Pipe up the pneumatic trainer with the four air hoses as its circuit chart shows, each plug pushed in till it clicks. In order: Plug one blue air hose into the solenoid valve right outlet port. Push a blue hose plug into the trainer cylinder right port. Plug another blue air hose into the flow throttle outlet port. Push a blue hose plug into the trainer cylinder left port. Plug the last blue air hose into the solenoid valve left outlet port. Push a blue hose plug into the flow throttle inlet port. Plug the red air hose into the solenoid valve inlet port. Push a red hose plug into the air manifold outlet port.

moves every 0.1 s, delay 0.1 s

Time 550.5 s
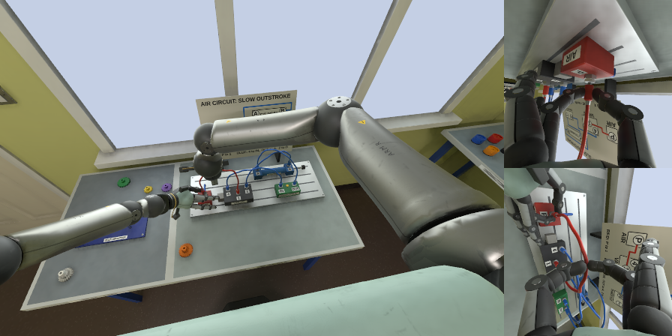C551 R462649370486582556481442579000t500489630i523587641m500507632r477582643e542565332 L445688368552561560424502565007t500514643i523419644m500490646r477422645e380594274

L500510498
R501501500 L500509498
L500508498
L500509498
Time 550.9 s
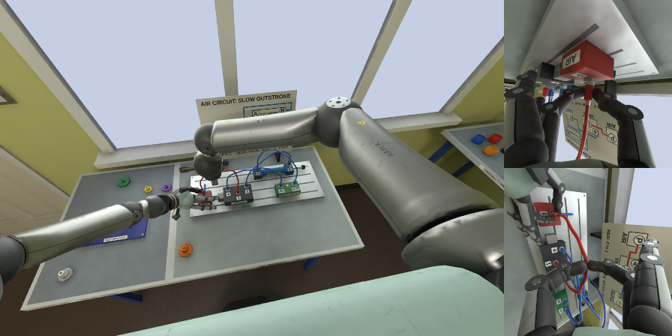C551 R462650370486582556481442579000t500489630i523587641m500507632r477582643e542565332 L445690368553560560424502565007t500514643i523419644m500490646r477422645e381595274

R501500500 L500510497
hold
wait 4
R501500501
hold
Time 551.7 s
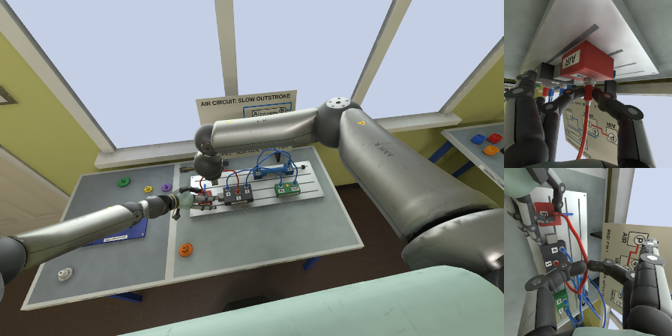C551 R462650370486582556481442579000t500489630i523587641m500507632r477582643e542565333 L445690369553560560424501565007t500514643i523419644m500490646r477422645e381595275

hold
hold
L501506497
L501503498
L501500498
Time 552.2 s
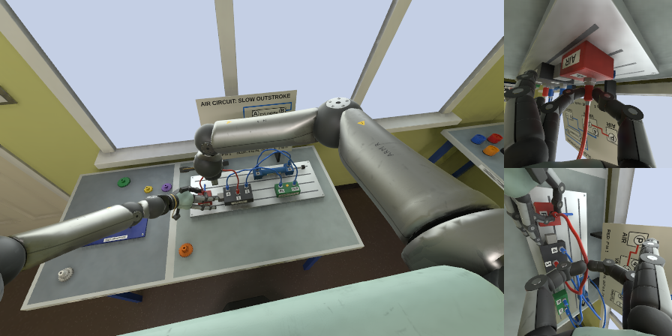C551 R462650370486582556481442579000t500489630i523587641m500507632r477582643e542565332 L445689368552561560424502565007t500514643i523419644m500490646r477422645e380595274

L501498498
L501497499
L501496499
hold
